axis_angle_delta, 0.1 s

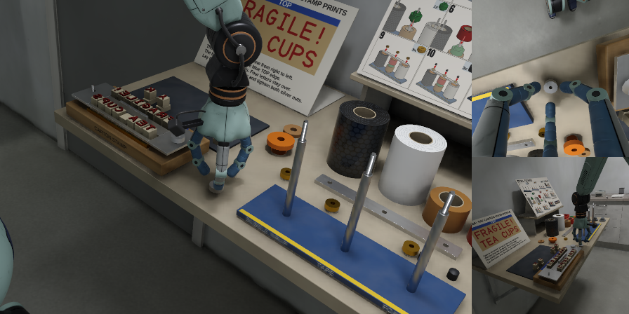R 358 -210 38, 0 0 -100, 73 69 0, 36, tips 0 -26 147, 23 13 146, -22 13 146. Base. Camera -232 -695 589, 66 50 -56, 66 -74 11

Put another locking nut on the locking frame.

position: -0.1 0.0 -0.6; rotation: 0.00 0.00 -1.00 1.5; gripper: 2.7; thumb: 0.0 0.7 -0.2; index: -0.8 -0.4 -0.3; middle: 0.8 -0.5 -0.3
